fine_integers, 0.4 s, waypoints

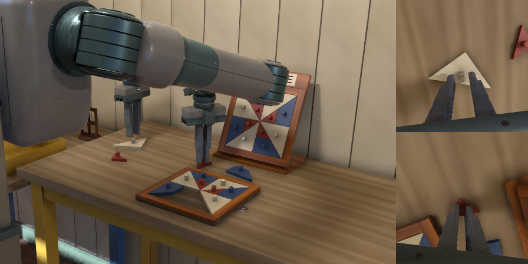R 639 -13 846, 0 0 -100, 91 -42 0, 12. L 626 274 869, 0 0 -100, -100 -9 0, 26. Base. Camera -541 -922 1423, 75 59 -31, 63 -78 3
63937,-1328,84648,-26458,-16925,-69,1151,62573,27415,86943,-23167,21210,-17,2647,0,0,0

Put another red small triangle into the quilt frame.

62979,-1740,87989,-26426,-16976,20,0,62576,27424,86937,-23155,21211,-8,2647,39,-39,0
